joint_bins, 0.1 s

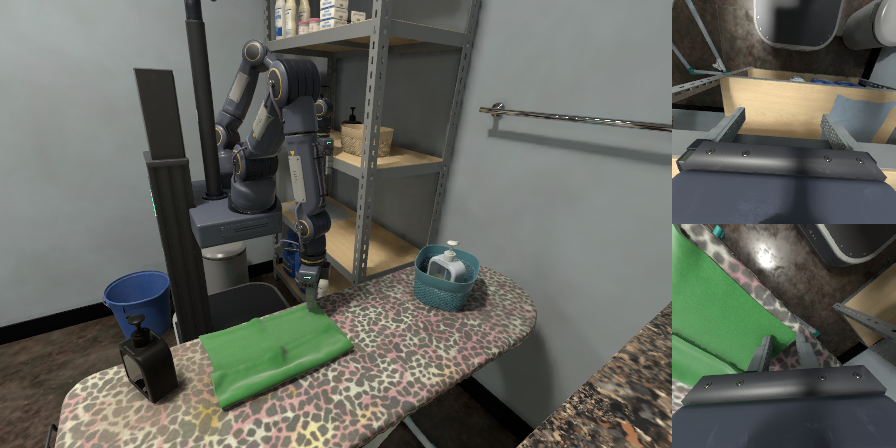R joints 87 30 3 120 -16 10 -29, 93 -514 665, 1 0 -100, 64 77 1, 34. L joints -44 37 -3 99 -16 58 51, 374 -48 892, 0 0 -100, 0 100 0, 110. Torso joints 429. Camera -237 -1126 1197, 50 77 -41, 85 -53 4

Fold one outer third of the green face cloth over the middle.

127 129 127 127 128 127 128 80 128 128 128 128 128 128 128 255 128
